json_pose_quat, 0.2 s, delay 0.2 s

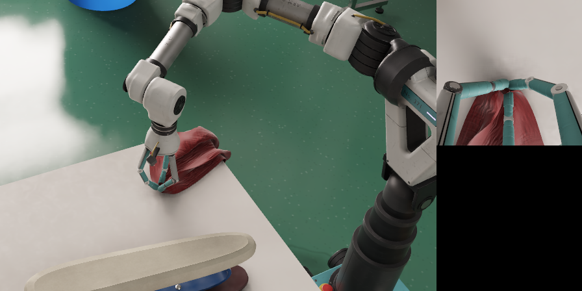R 542 -317 26, 0 0 -100, 26 -97 0, 2, tips 0 -6 198, 3 3 198, -12 5 199. Base. Camera 1145 724 1336, -43 -58 -69, -86 49 12
{"arm": {"position": [0.542, -0.317, 0.026], "rotation": [0.001, -0.992, -0.129, 0.001], "gripper": 0.002, "thumb": [0.000, -0.006, 0.198], "index": [0.003, 0.003, 0.198], "middle": [-0.012, 0.005, 0.199]}, "base": [0.000, 0.000, 0.000]}

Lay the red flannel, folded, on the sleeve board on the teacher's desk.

{"arm": {"position": [0.542, -0.310, 0.026], "rotation": [0.002, -0.992, -0.129, 0.001], "gripper": 0.000, "thumb": [0.000, -0.001, 0.196], "index": [-0.003, -0.002, 0.195], "middle": [-0.002, 0.002, 0.196]}}
